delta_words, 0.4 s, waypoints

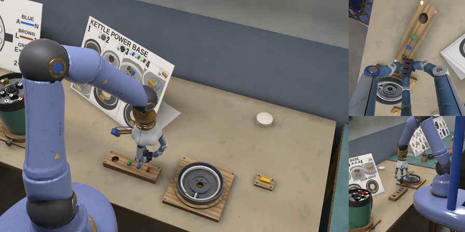R -73 1011 752, 0 100 2, 43 -2 90, 30, tips 0 -23 146, 21 12 146, -20 8 145. Base. Camera 1117, 1 74 67, 100 -1 0

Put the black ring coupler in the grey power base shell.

R right 145 up 1 near 53 tipaway 1 cw 15 tipright 1 close 15t500502499i496499498m502500500
